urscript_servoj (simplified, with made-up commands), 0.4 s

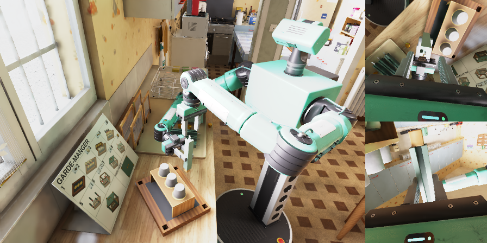R joints 48 36 -61 94 -35 54 -87, 545 -5 170, -21 98 0, -98 -21 0, 25. L joints 102 18 -84 95 -77 99 1, 544 3 318, -1 1 -100, 98 21 0, 50. Torso joints 733. Base. Camera 896 623 837, -37 -74 -56, -90 43 4
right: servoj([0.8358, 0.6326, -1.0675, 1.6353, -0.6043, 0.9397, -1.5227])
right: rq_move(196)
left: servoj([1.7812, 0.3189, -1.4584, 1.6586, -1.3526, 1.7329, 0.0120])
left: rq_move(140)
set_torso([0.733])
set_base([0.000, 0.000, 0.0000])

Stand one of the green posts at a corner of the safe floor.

right: rq_move(255)
left: servoj([1.7662, 0.3183, -1.4677, 1.6730, -1.3762, 1.7126, 0.0122])
set_base([0.000, 0.000, 0.0003])
